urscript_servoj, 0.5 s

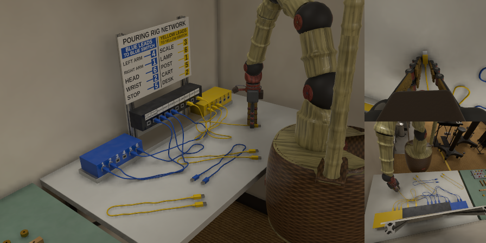R joints 50 26 34 94 0 25 115, 374 -402 22, 0 1 -100, -26 97 1, 24. Torso joints 252. Base. Camera -66 1212 864, 40 -80 -44, -90 -42 -6
servoj([0.8664, 0.4553, 0.5995, 1.6465, 0.0040, 0.4442, 2.0093])
rq_move(209)
set_torso([0.252])
set_base([0.000, 0.000, 0.0000])

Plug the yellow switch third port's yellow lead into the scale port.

servoj([0.8694, 0.4571, 0.6033, 1.6468, 0.0142, 0.4322, 1.9970])
rq_move(240)
